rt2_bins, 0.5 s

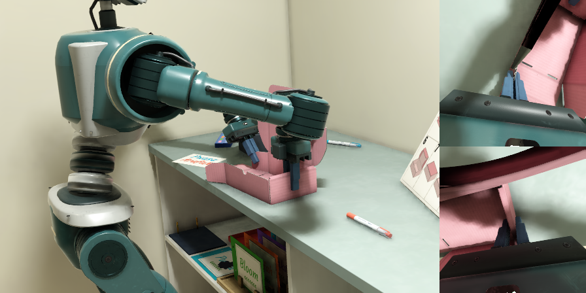R 425 -108 837, 0 2 -100, 10 -100 -2, 14. L 461 156 839, 17 -52 -83, -94 -33 2, 2. Base. Camera -323 -1408 1338, 38 89 -25, 91 -41 -8

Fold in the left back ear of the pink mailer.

0 128 127 127 126 127 127 235 128 128 128 128 128 128 255 128 128 128
